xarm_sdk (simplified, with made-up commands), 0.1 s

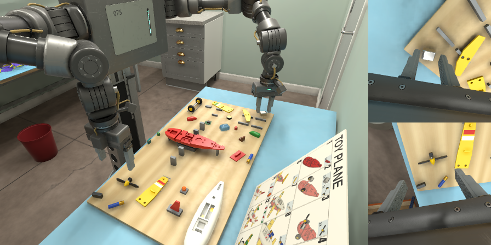R 416 -358 919, 0 0 -100, 97 25 0, 91. L 584 258 842, 0 0 -100, -74 -67 0, 36. Camera 883 -587 1364, -55 62 -56, 77 64 -4
right.set_servo_cartesian([415.8, -357.6, 918.6, 180.0, -0.2, 104.5])
right.set_gripper_position(703)
left.set_servo_cartesian([583.9, 258.5, 841.5, 179.9, 0.0, -47.8])
left.set_gripper_position(277)

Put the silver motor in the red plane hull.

right.set_servo_cartesian([415.8, -357.5, 918.7, 180.0, -0.2, 104.6])
left.set_servo_cartesian([584.0, 258.4, 834.4, 179.9, 0.0, -47.8])
